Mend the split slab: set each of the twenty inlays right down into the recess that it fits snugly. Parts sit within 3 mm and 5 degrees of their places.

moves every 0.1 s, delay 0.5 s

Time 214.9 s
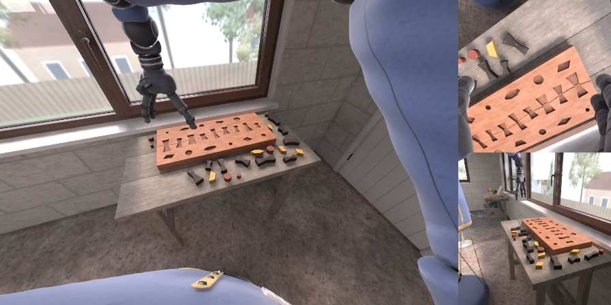C544 R446576372500600500404500530152t500408677i515590678m485590678e550484340

R500499499
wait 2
Re501499502
Re501498504
R500500499e501498505
Re501497504
Re501496505
Re501496506
Re501495506
Re501494506
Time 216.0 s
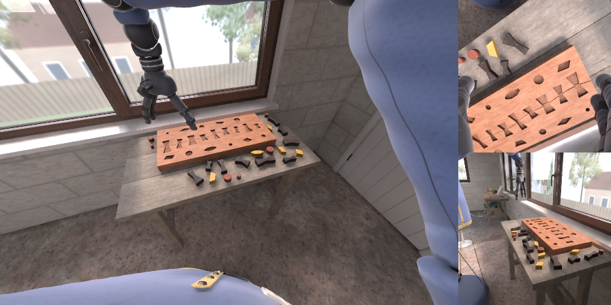C544 R447578372500600500404500530152t500408677i515590678m485590678e550485341

Re501493506
Re501494506
Re501494506
Re501494506
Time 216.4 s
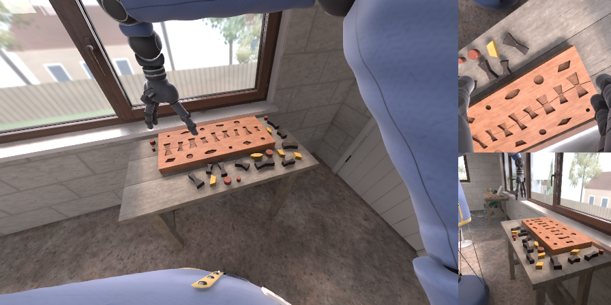C544 R447585372500600500404500530152t500408677i515590678m485590678e551488343

Re501494506
Re501494506
Re500493506
Re500493506
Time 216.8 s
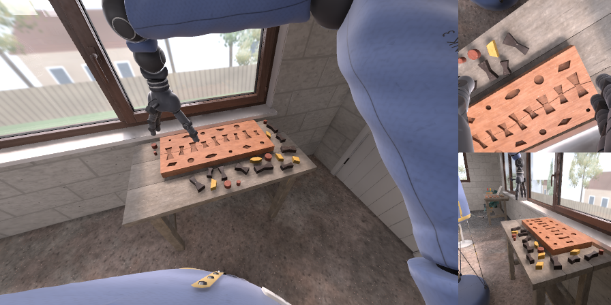C544 R447592372500600500404500530152t500408677i515590678m485590678e551493345

Re500492505
Re500493505
Re500494505
Re500493505
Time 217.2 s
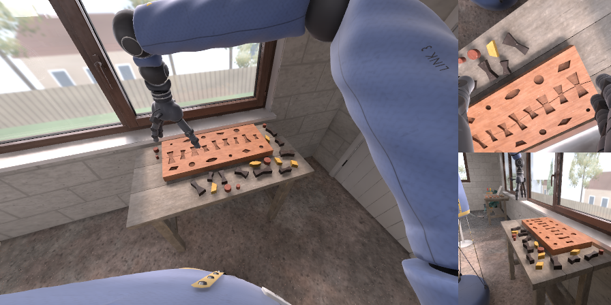C544 R447602372500600500404500530152t500408677i515590678m485590678e551499348

Re500493504
R499498499e500495503
Re501497503
Re501497502
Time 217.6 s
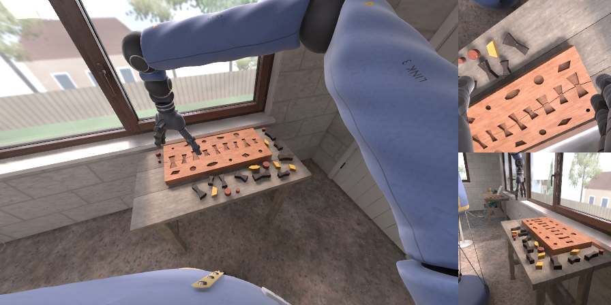C544 R446612371500600500404500529152t500408677i515590678m485590678e550504350

Re501498502
R500498498
hold
hold
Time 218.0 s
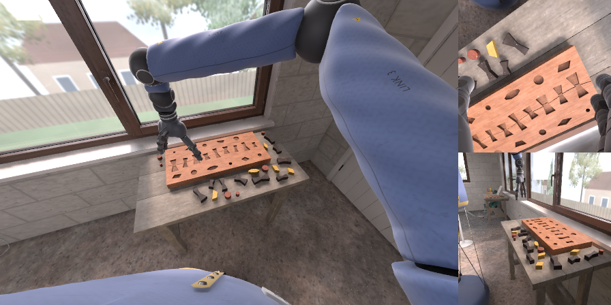C544 R446619371500600500404500530152t500408677i515590678m485590678e550509351

hold
hold
B500500502
B501501509
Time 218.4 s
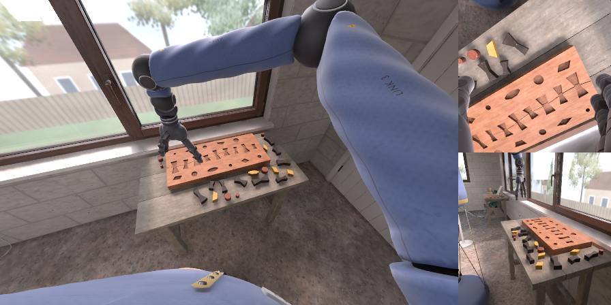C544 R446622371500600500404500530152t500408677i515590678m485590678e550511351

B503502521
B505503534
B507504546
B509504556
B510505564
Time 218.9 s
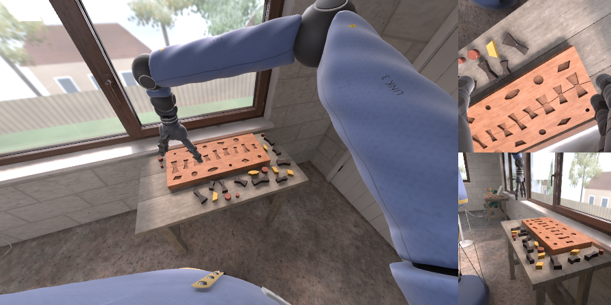C544 R446622371500600500404500530152t500408677i515590678m485590678e550511351

B510506570
R499499499 B510507573
B510507574
B510506572
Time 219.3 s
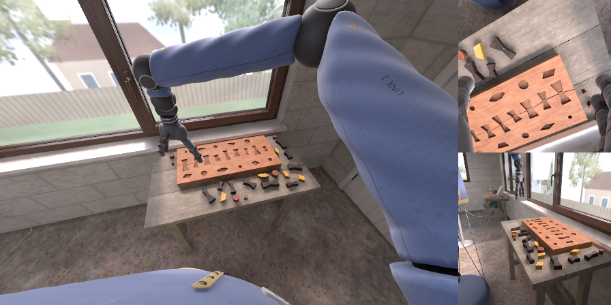C544 R446622372500600500404500530152t500408677i515590678m485590678e550511352

B510505567
B509505560
B508505550
B506503539
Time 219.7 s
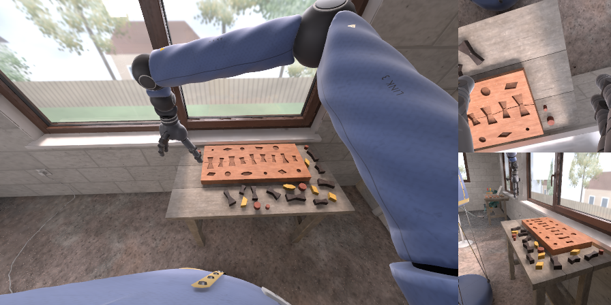C544 R446622371500600500404500530152t500408677i515590678m485590678e545511353

B504502527
B502501513
hold
hold
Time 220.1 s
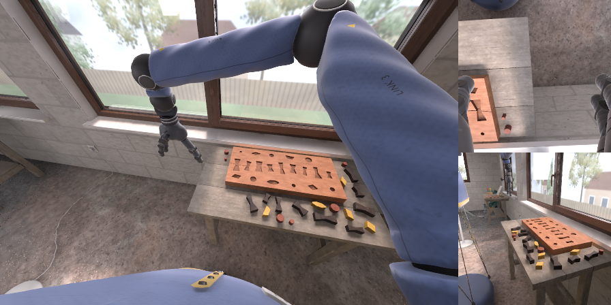C544 R446622371500600500404500530152t500408677i515590678m485590678e547511352

hold
hold
hold
hold
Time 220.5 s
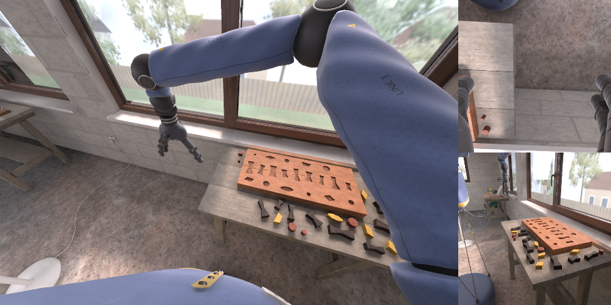C545 R446622371500600500404501530152t500408677i515590678m485590678e550511351

R504499497e504496499
R511500495500498500500e509488497
R526499490500496500500e520471491
R541498485500495500500e533465488
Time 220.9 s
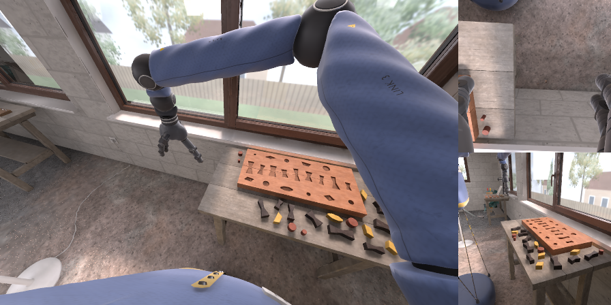C544 R446622371500600500404500530152t500408677i515590678m485590678e550511351

R552497482500493500500e547477490
R558497482500493500500e556488492
R559499482499493500500e558494492
R557500482499492500500e556495490
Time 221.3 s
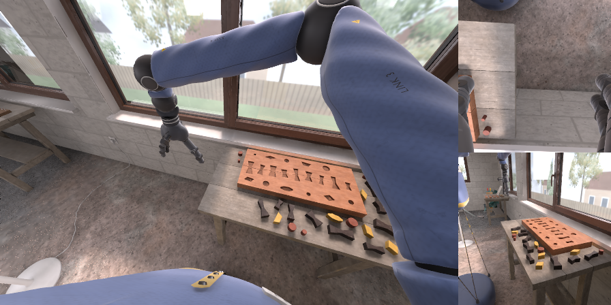C544 R450623370500600500404500528152t500408677i515590678m485590678e554504349

R556502481499492500500e555498488
R557506480499493499500e554500486
R558515481499493499500e552506487
R558526481499492499500e551514488
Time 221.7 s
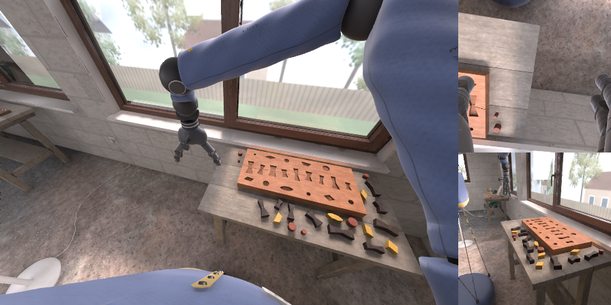C544 R470622364500600501402500519152t500408677i515590678m485590678e570496346

R556538479500492499500e548523491
R554547477500493499500e546531492
R554550478500493499500e547533490
R553550480500493499500e548539488
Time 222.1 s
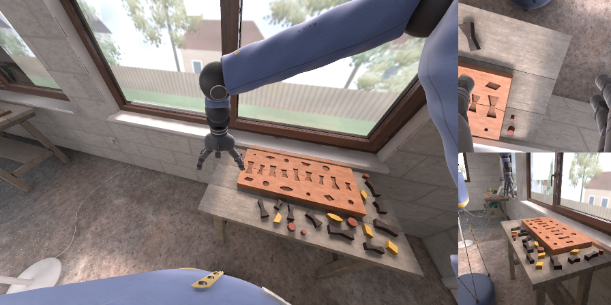C544 R495623356499600501400499508152t500408677i515590678m485590678e594495340

R547542484500494500500e547542485
R538534487500495499500e539535486
R524521491500497499500e523520490
R510510496
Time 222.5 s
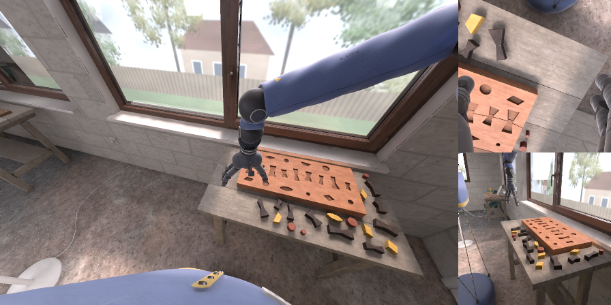C544 R523643346500600500400500494152t500408677i515590678m485590678e621508334

R502502499
hold
hold
hold
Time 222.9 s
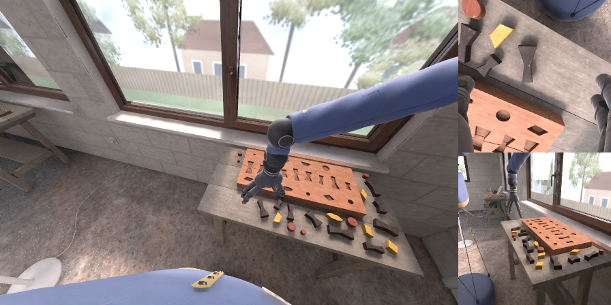C544 R541659340499600500401499486152t500408677i515590678m485590678e634520330

R499499499
hold
R497498499
hold
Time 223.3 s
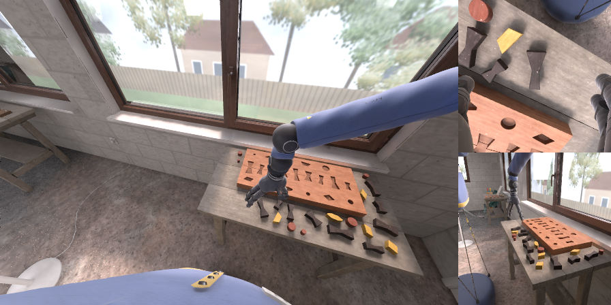C544 R545662339500600500401500485152t500408677i515590678m485590678e637522329

hold
hold
R498507499t500508500i500492500m500492500
R497517500500499500500t500512500i500488500m500488500
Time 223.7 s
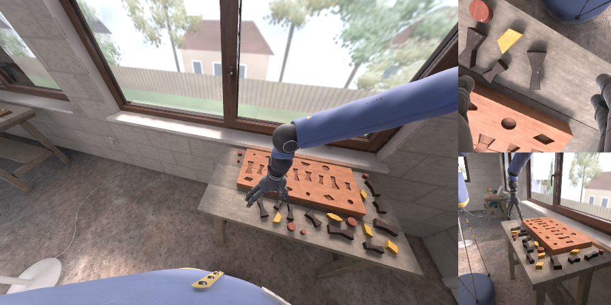C544 R544662339500600500401500485152t500408677i515590678m485590678e637522329

R496529503t500511500i500489500m500489500
R495536505t500509499i500490499m500490499e493529510
R496529503t500507500i500489500m500489500
R497515501t500506500i500489500m500489500
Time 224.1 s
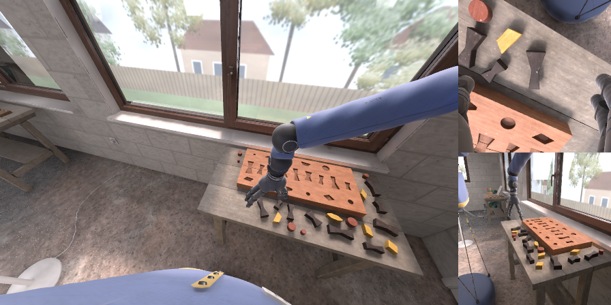C544 R544663339500600500401500485152t500410677i515588679m485588679e637523329

R498504499t500506500i500488500m500488500
Rt500507500i500489500m500489500
Rt500507500i500489500m500489500
Rt500508500i500488500m500488500
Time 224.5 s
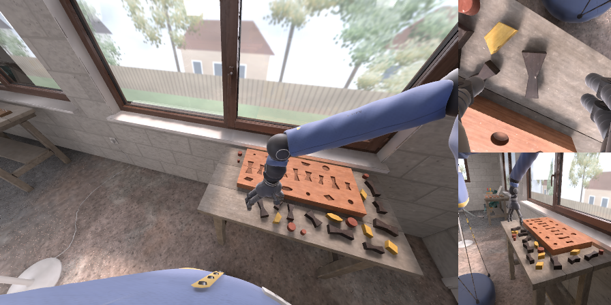C544 R543676340500600499401500484128t500423677i515574678m485574678e634532333

Rt500509500i500488500m500488500
Rt500509500i500488500m500488500
Rt500509500i500488500m500488500
Rt500509500i500488500m500488500
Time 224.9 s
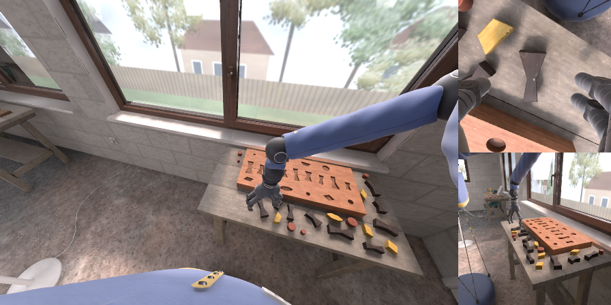C544 R542678341500600500401500484106t500431677i515560678m485560678e633535334

Rt500509500i500488500m500488500
Rt500511500i500495500m500495500
Rt500512500i500494500m500494500
Rt500512500
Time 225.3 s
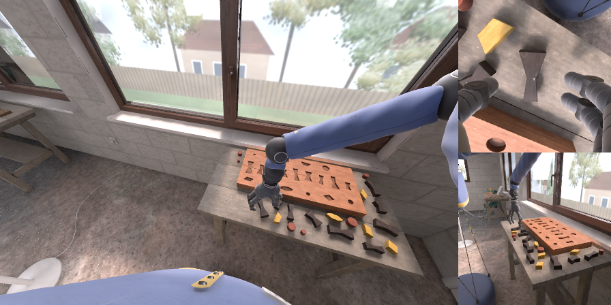C544 R542678341500600500401500484082t500442677i515546678m485546678e633535334

Rt500504500i500498500m500498500
Rt500507498i500494498m500494498
Rt500504500i500499500m500499500
Rt500511500i500495500m500495500
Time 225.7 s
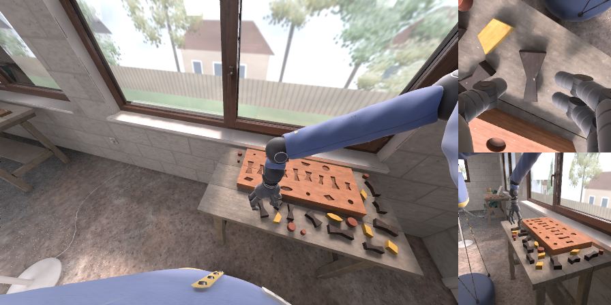C544 R542678341500600500401500484058t500454677i515535678m485535678e633535334

R500499499t500504500i500497500m500497500
R501499499500499500500t500511497i500489498m500489498
Rt500502500i500499500m500499500
R500500499t500510498i500494499m500494499
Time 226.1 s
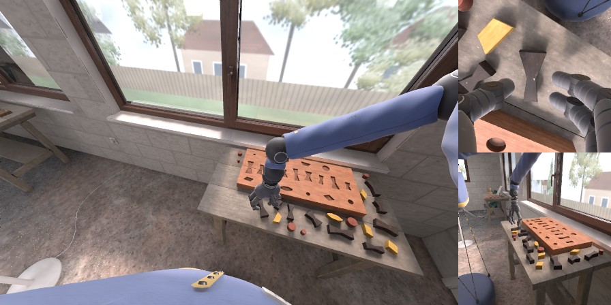C544 R542678341500600500401500484042t500464676i515529677m485529677e633535334

Rt500499501i500503501m500503501
Rt500498501
hold
R499502500
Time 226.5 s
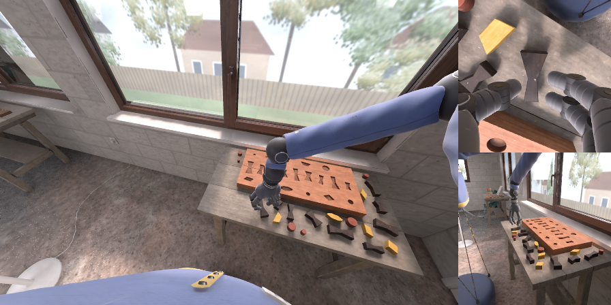C544 R543678340500600500401500483026t500474675i515523677m485523677e634535333

R499509500
R498514500
R498516499
R498515498
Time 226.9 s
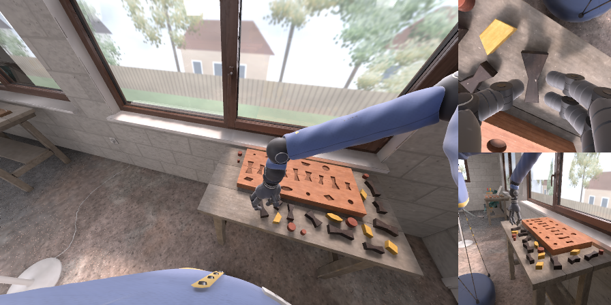C544 R543678340500600500401500483029t500473676i515525678m485525678e634535333

R499511499
R499505500
hold
hold
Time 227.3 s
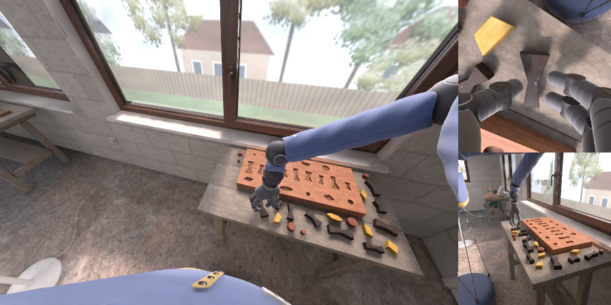C544 R543684341500600500401500483030t500473676i515525678m485525678e634540334

R500500499t500503500i500497500m500497500
Rt500505500i500496500m500496500e501499499
R500500499i500496500m500496500
R499500499t500505500i500496500m500496500
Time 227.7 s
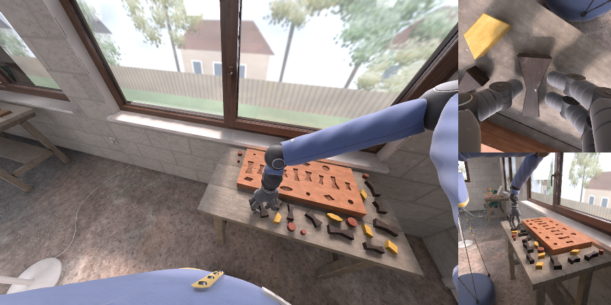C544 R543688340500600500401500483030t500473676i515525678m485525678e633543334

Rt500505500i500496500m500496500
Rt500501500i500495500m500496500
Rt500499500i500501500m500496500
Rt500503499i500498499m500499499
Rt500510497i500495498m500496498
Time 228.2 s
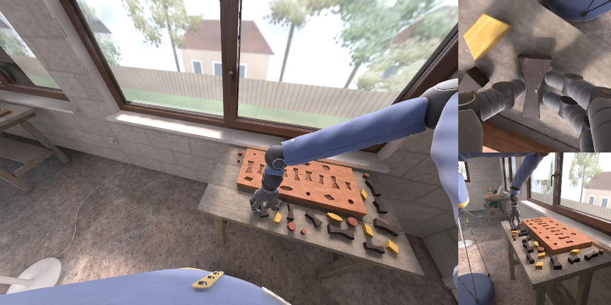C544 R543687340500600500401500483022t500477676i515522678m485522678e633542334

Rt500515494i500490496m500493497
Rt500515494i500488496m500491497
Rm500490497
R499497499
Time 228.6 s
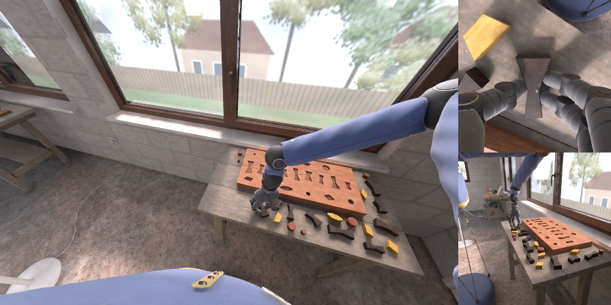C544 R543688340500600500401500483018t500478677i515520678m485518678e633543335

R499494499t500513495
R500487500
R504478501
R516471505500502499500
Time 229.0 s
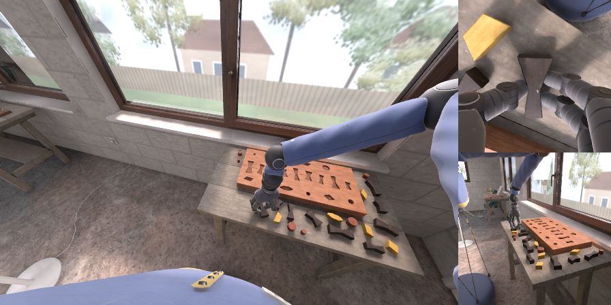C544 R543688340500600500401500483014t500482676i515520678m485518677e633543335

R529469510500504499500e528473477
R544479515500505500500e538479468
R555492517500506500500e542490463
R558499519500506500500e540498463
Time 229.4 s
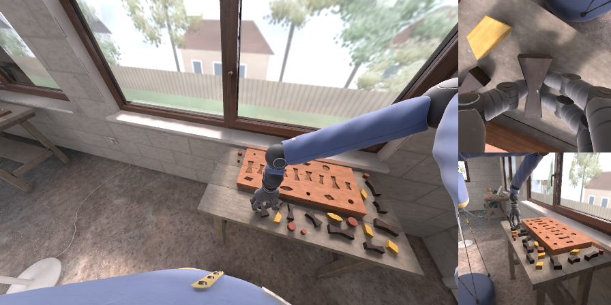C544 R544684340500600500401500483014t500482676i515520678m485517678e635538333

R556500520500506499500e535499466
R554500520500507499500e531507468
R554501518500507499500e533518465
R556499520501506499500
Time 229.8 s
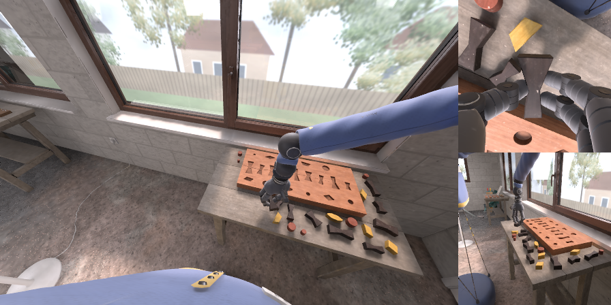C544 R556675345500600500401500488014t500482676i515520678m485517678e645531324

R558497521501506499500
R557496520500507499500
R555497518500507499500e521514472
R557498518501506499500e518516475
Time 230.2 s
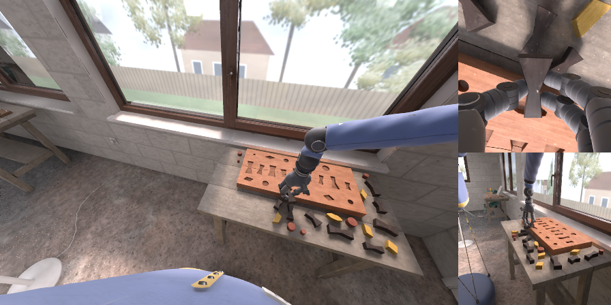C544 R581675353500600500400500498014t500482676i515520678m485517678e661531309

R560500518501506499500
R558499519500507499500
R555500518500507499500
R547501517501506499500e503503495
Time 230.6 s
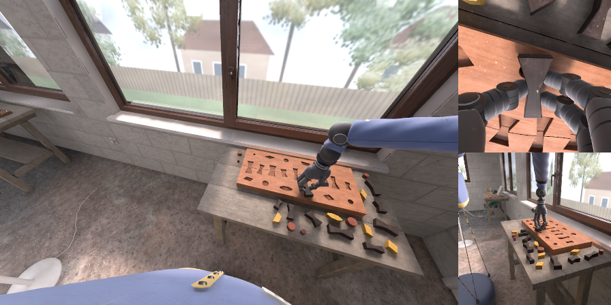C544 R607674363500600500400500508014t500482676i515520678m485517678e672534295

R537502514501504499500e500502500
R522501508501502499500
R509500503
R502499501500501499500
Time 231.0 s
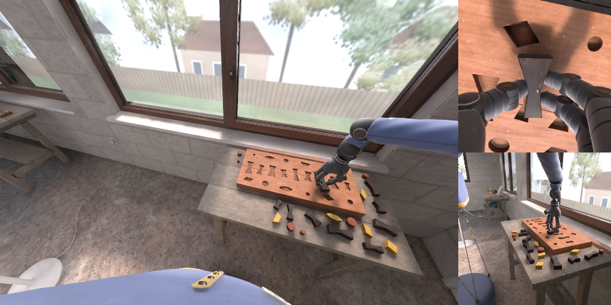C544 R633675371500600499402500518014t500482676i515520678m485517678e678539286

R499498500
hold
hold
hold
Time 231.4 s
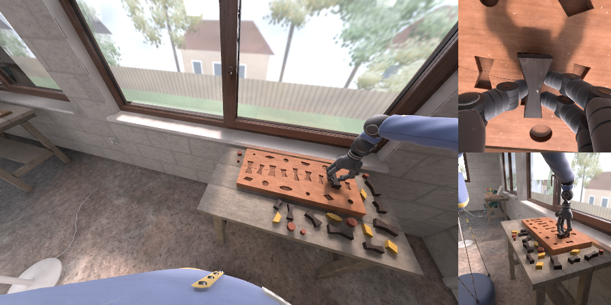C544 R650676377500600500403500524014t500482676i515520678m485517678e679539284

hold
hold
hold
hold
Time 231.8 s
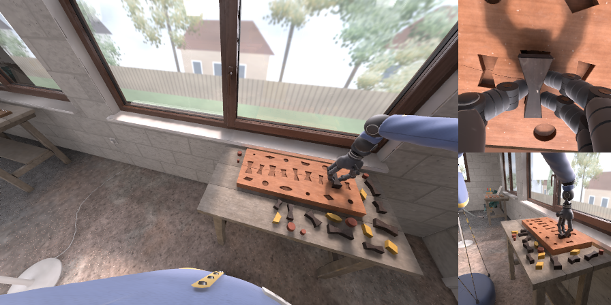C544 R651676377500600500403500525014t500482676i515520678m485517678e678540285

R499498499502500500500
R500500497505501502500
R501501496505502502500
R500502497503501501500
R498502499
hold
R499500499
R499500498499500500500
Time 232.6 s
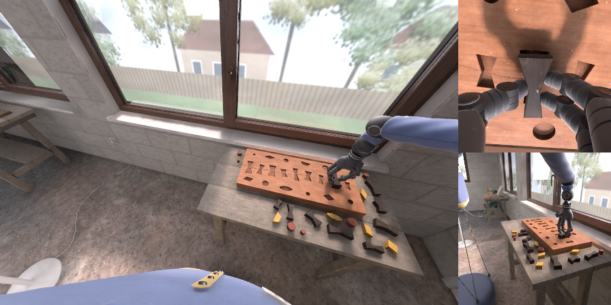C544 R651677376499600504404498526014t500482676i515520678m485517678e681541280

R499500497498500500500
R499500499497500501500
R499500500
R499499500499500500500
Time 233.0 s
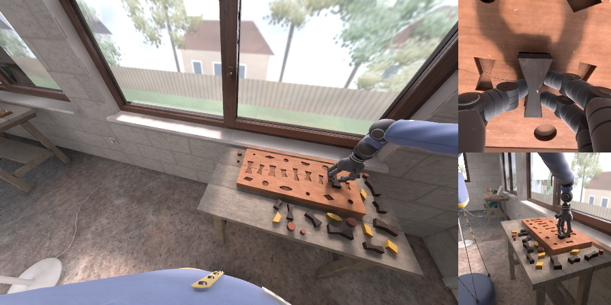C544 R651678377498600505404497526014t500482676i515520678m485517678e681541279

R499498500
hold
hold
Rt500507497i500494498m500495498
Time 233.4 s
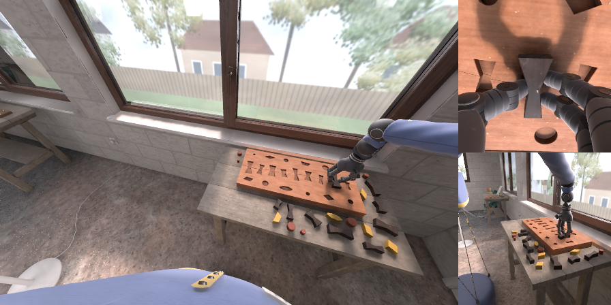C544 R651679376497600502404497527014t500482676i515520678m485517678e680542281

R499499499t500501500i500499500m500499500
Rt500498500i500501500m500502500
Rt500497500i500503500m500503500
Rt500497500i500504500m500504500
R499497499t500492500i500508500m500508500
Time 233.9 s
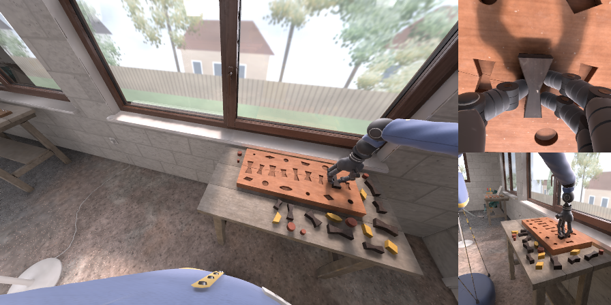C544 R651679376497600502404497527014t500482676i515520678m485517678e680542282

R499491499t500492500m500508500
R500485499t500493500i500504500
R509483498500499500500
R522485496500498500500m500502500
